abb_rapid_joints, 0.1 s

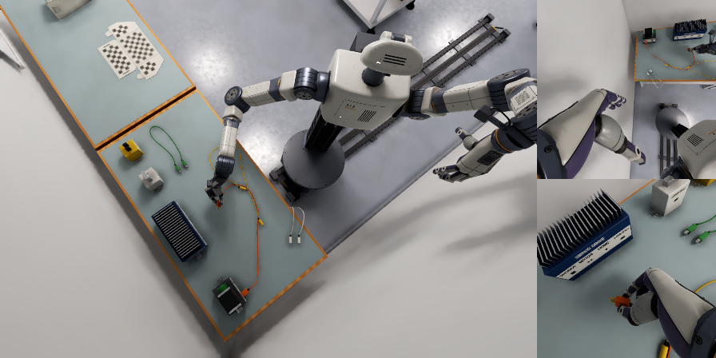R joints -1 53 5 100 39 -71 119, 534 -507 77, 62 39 -68, -2 -86 -51, 3, tips 16 34 124, 16 59 125, 7 45 65, -10 42 58, -22 42 52. L joints 164 18 -128 53 153 -115 28, 386 154 721, -48 -8 -87, -87 16 46, 96, tips 15 12 123, 21 -106 124, 4 -106 125, -13 -107 122, -28 -104 102. Torso joints 770. Base. Camera 730 -309 1450, -24 1 -97, -17 98 5
T_ROB_R: MoveAbsJ [-1.4,53.3,5.4,99.6,39.4,-70.7,118.6], vmax, fine, tool0;
T_ROB_R: g_MoveTo 2.8;
T_ROB_R: Set_thumb [15.7,33.9,124.1];
T_ROB_R: Set_index [16.0,58.8,125.4];
T_ROB_R: Set_middle [6.8,44.7,65.3];
T_ROB_R: Set_ring [-10.0,42.2,57.6];
T_ROB_R: Set_little [-21.8,41.6,52.4];
T_ROB_L: MoveAbsJ [163.8,18.5,-127.9,53.2,153.4,-115.1,27.7], vmax, fine, tool0;
T_ROB_L: g_MoveTo 96.0;
T_ROB_L: Set_thumb [15.1,12.0,123.1];
T_ROB_L: Set_index [21.1,-105.7,124.2];
T_ROB_L: Set_middle [4.0,-106.2,125.3];
T_ROB_L: Set_ring [-12.5,-106.9,121.5];
T_ROB_L: Set_little [-28.1,-104.4,102.2];
Set_torso [770.1];
Set_base [0.0,0.0,0.0];

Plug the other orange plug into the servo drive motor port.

T_ROB_R: MoveAbsJ [3.2,51.4,4.9,94.5,43.2,-71.8,121.7], vmax, fine, tool0;
T_ROB_R: g_MoveTo 0.4;
T_ROB_R: Set_thumb [17.0,40.7,122.2];
T_ROB_R: Set_index [16.8,52.2,123.8];
T_ROB_R: Set_ring [-10.5,41.7,58.0];
T_ROB_R: Set_little [-21.3,41.1,52.8];
T_ROB_L: MoveAbsJ [163.8,18.5,-127.9,53.3,153.5,-115.0,27.8], vmax, fine, tool0;
Set_base [-0.1,0.0,0.0];
